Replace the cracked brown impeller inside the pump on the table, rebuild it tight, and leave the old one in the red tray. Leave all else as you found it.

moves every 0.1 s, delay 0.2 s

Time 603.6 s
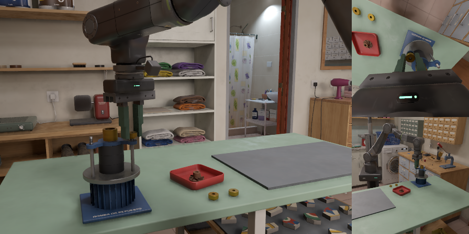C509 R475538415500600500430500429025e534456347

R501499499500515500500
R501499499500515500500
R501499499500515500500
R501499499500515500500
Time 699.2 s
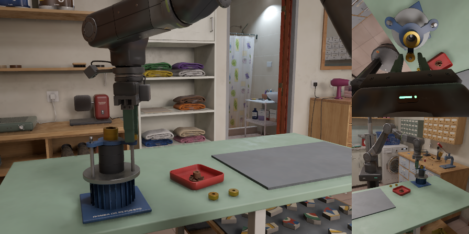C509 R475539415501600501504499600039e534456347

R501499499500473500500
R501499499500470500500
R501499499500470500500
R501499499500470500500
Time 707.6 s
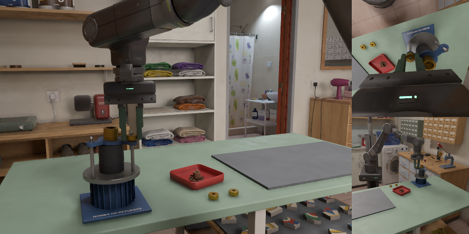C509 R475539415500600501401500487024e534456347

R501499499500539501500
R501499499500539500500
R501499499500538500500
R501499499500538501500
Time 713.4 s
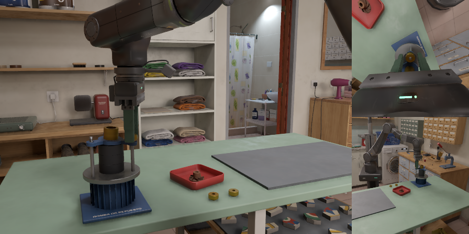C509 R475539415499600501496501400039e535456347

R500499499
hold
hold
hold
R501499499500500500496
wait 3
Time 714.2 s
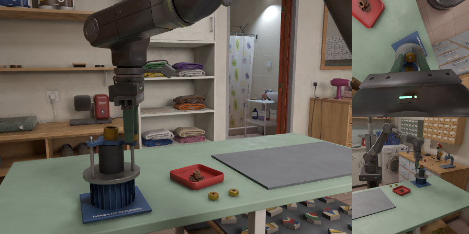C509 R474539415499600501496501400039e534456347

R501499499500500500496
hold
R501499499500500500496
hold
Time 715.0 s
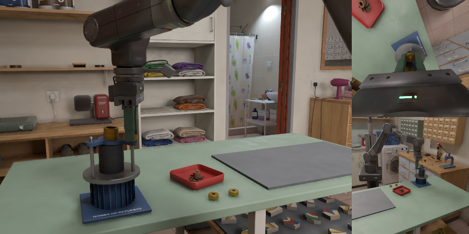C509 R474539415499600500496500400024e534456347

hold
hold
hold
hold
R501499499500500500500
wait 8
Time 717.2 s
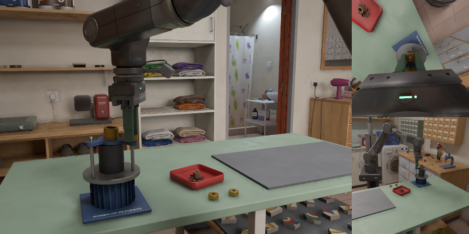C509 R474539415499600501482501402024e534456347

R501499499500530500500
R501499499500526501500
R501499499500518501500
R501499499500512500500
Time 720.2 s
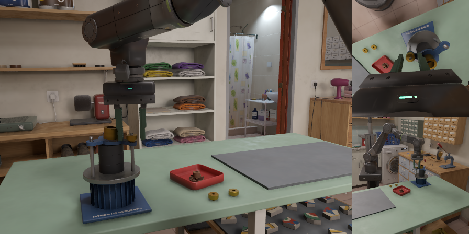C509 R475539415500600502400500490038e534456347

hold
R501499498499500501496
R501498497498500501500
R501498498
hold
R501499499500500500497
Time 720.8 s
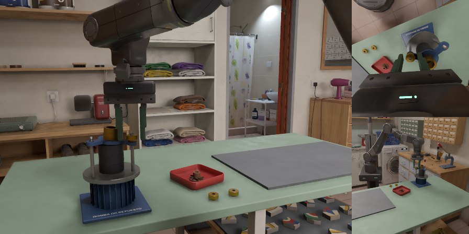C509 R475539414499600500400499490039e534456347

R501499499
hold
hold
R501499499500500500496
hold
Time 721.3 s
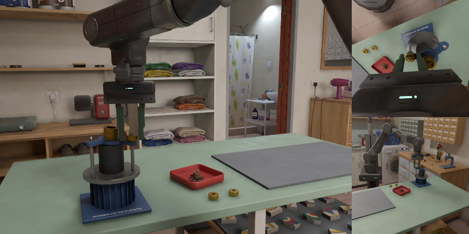C509 R475539415499600500400499490032e534456347

R501499499500500500496
hold
R501499499500500500496
hold
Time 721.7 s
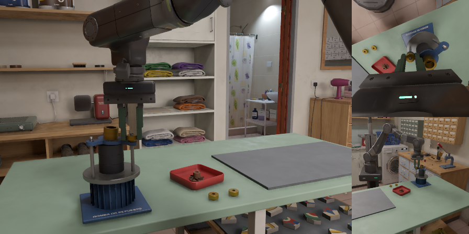C509 R475539415500600500400500490024e534456347

hold
hold
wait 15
R501499499500496500500
R501499499500490500500
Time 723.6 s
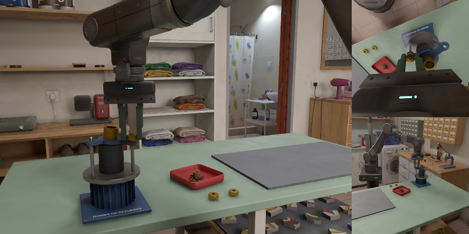C509 R475539415500600500400500490024e534456347

R501499499500486500500
R501499499500485500500
R501499499500485500500
R500499499500485500500
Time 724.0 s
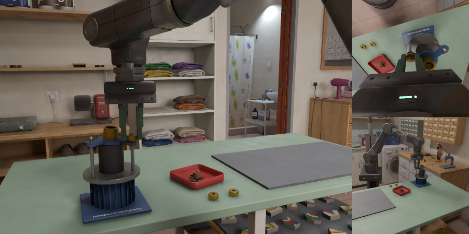C509 R475539415500600500403500478024e534456347

R500499499500485500500
R501499499500485500500
R501499499500485501500
R501499499500485501500
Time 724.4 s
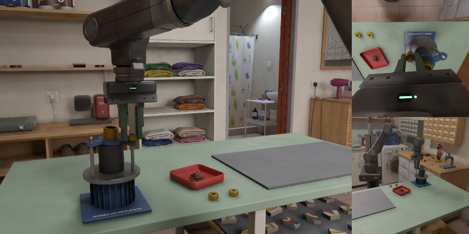C509 R475539414500600500410500456024e534456347

R501499499500485500500
R501499499500486500500
R501499499500486500500
R501499499500485500500
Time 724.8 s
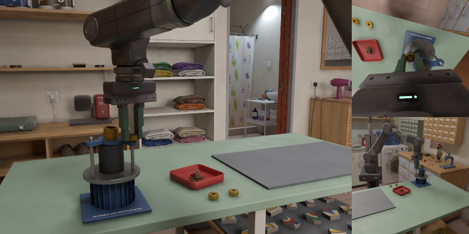C509 R475539414500600500425499434024e534456347

R501499499500485500500
R501499499500485500500
R501499499500485500500
R501499499500485500500
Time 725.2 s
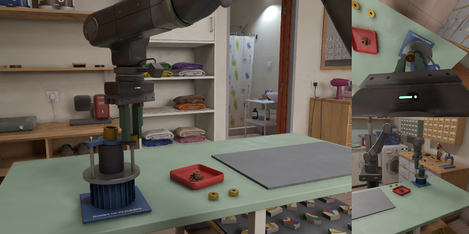C509 R475539414500600499442499419024e534456347

R501499499500489500500
R501499499500495500500
hold
hold
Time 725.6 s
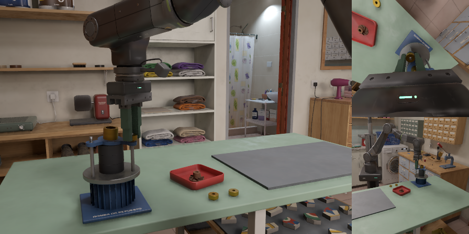C509 R475539414500600499458499409024e534456347

R501499499500491500500
R501499499500475501500
R501499499500464501500
R501499499501461500500
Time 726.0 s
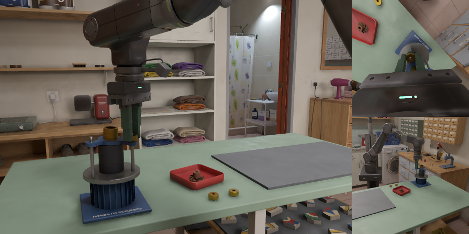C509 R475539414500600499469499405024e534456347

R500499499501461500500
R500499499500461500500
R500499499500461500500
R501499499500461500500
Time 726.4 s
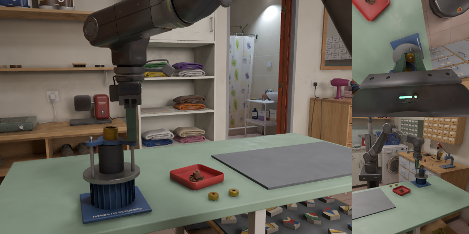C509 R475539414500600500528500404024e534456347

R501499499500461501500
R501499499500461501500
R501499499501461500500
R501499499501461500500
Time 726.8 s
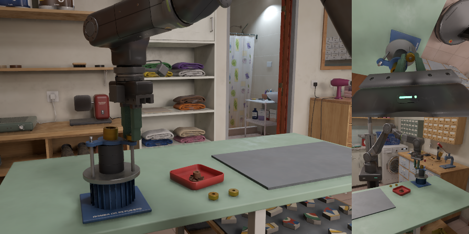C509 R475539414500600499578500437024e534456347

R501499499500461500500
R501499499500461500500
R501499499500461500500
R501499499500470500500
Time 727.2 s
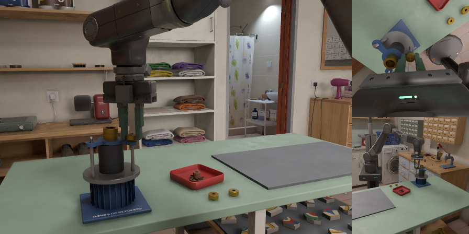C509 R475539414500600500600500492024e534456347

R501499499500486500500
hold
hold
hold
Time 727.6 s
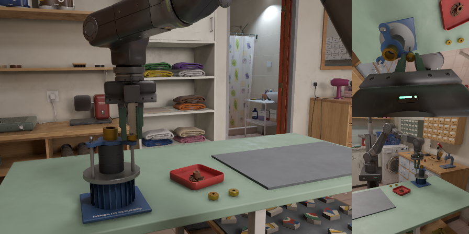C509 R475539414500600500596500527024e534456347

hold
R501498499
hold
R501499499
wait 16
R501499499500500500514
hold
hold
hold
hold
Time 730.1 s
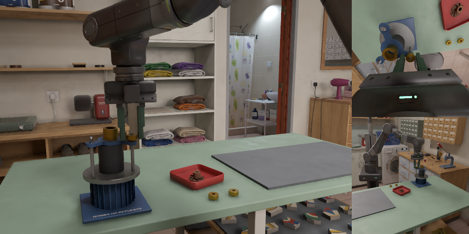C509 R475539414500600500596500527038e534456347

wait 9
R501499499500503500500
R501499499500514500500
R501499499500525500500
R501499499500529500500
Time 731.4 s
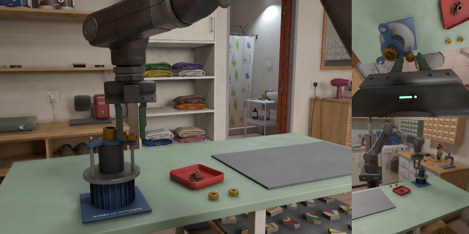C509 R475539414500600500598500522038e534456347

R501499499500530500500
R501499499500530500500
R501499499500530500500
R501499499500530500500
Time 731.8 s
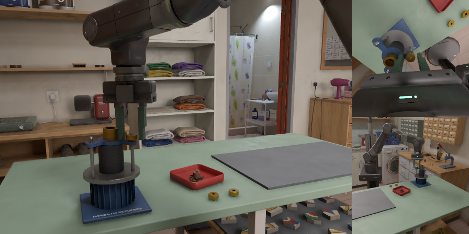C509 R475539414500600499596499472038e534457347

R501499499500530500500
R501499498500530500500
R501499498500530500500
R501499499500529500500
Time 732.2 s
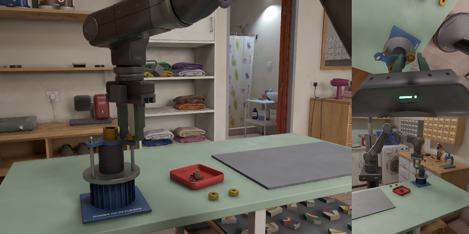C509 R475539414500600499573499431038e534456347

R501499499500529500500
R501499499500530500500
R501499499500530500500
R501499499500530500500
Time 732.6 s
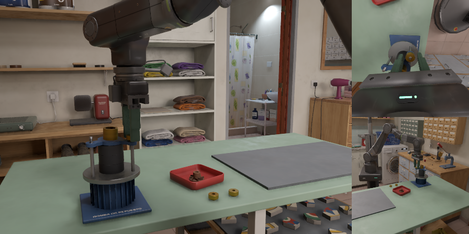C509 R474539414500600499540499408038e534456347

R501499499500530500500
R501499499500530500500
R502499499500530500500
R502499499500529500500
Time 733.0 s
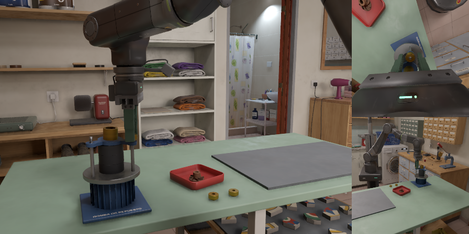C509 R474539414499600499494499400038e534456347

R501499499500529500500
R501499499500530500500
R501499499500530500500
R501499500500530500500
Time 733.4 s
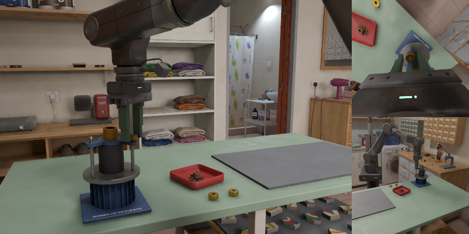C509 R475539414499600499445499416038e534456347

R501499500500530500500
R501499499500530500500
R501499499500530500500
R501499499500527500500
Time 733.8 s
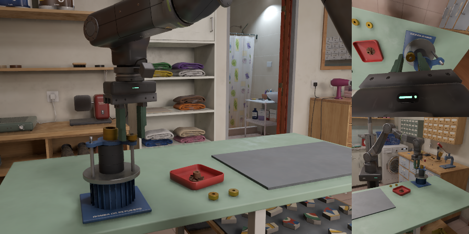C509 R475539415499600500413499450038e534456347

R501499499500515500500
hold
hold
R501499499500500501500
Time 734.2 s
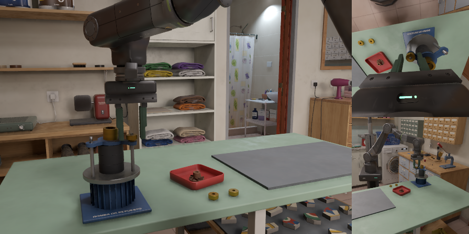C509 R475539415500600500404500473038e534456347

hold
R501499499
hold
hold
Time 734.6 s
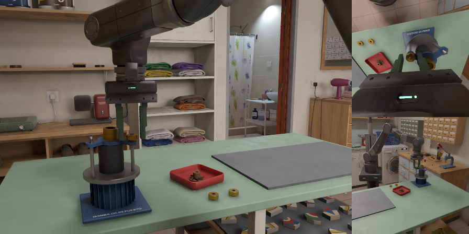C509 R475539415499600500404499473038e534456347

R501499499500500500496
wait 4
R501499499500500500496
hold
R501499499500500500496
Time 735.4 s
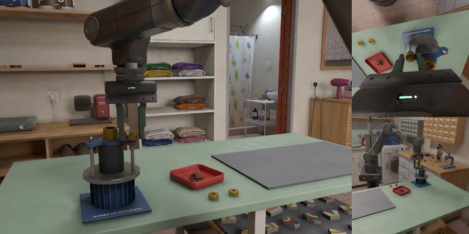C509 R475539415499600500404499473034e534456347

hold
R501499499500500500496
hold
R501499499500500500496
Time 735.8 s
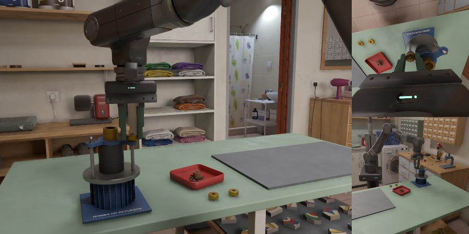C509 R475539415499600499404499473026e534456347

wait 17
R501499499501496500500
R501499499501482500500
R501499499500468500500
R501499499500462500500
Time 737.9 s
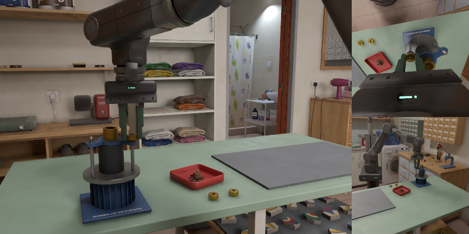C509 R475539415499600500406499467024e534456347

R501499499500461500500
R501499499500462500500
R501499499500462500500
R501499499500461500500
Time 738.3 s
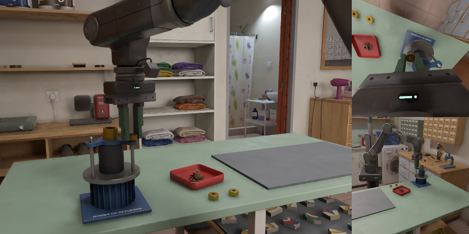C509 R475539415499600499439499421024e534456347

R501499499500461500500
R501499499500461500500
R501499499500462500500
R501499499500462500500
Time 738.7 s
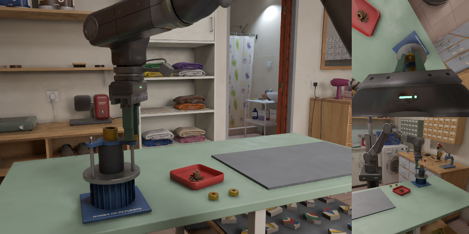C509 R475539414500600499494499400024e534456347

R501499499500461501500
R501499499500461501500
R501499499501462500500
R501499499501462500500
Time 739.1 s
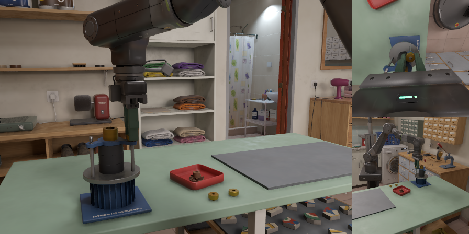C509 R475539414500600499551499414024e534456347

R501499499500461500500
R501499499500461500500
R501499499500461501500
R501499499500462501500
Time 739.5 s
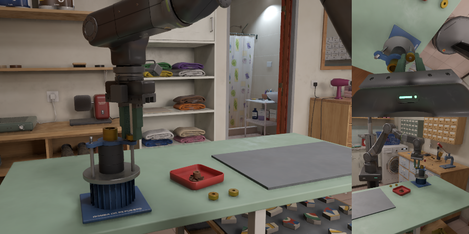C509 R475538414500600499587499451024e534456347

R501499499500462500500
R501499499500465500500
R501499499500479500500
hold
